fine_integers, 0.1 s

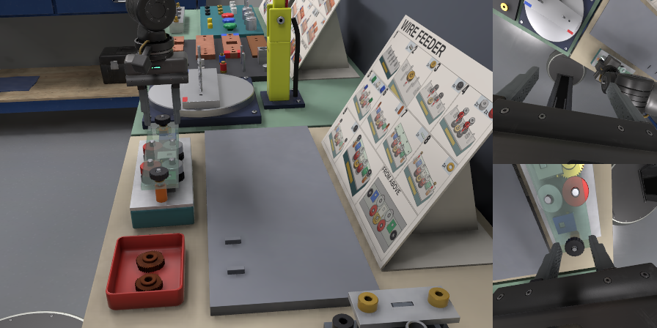R 405 -157 98, 1 0 -100, -96 29 -1, 45. L 457 -10 447, 0 0 -100, 0 -100 0, 110. Camera 196 -1110 504, 33 82 -47, 93 -38 -2
40492,-15709,9789,-18737,25192,-116,4461,45708,-990,44703,-31409,-6,8,11000

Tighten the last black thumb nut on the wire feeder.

40507,-15720,9773,-22054,22332,-108,4461,45715,-984,44703,-31408,-7,8,11000
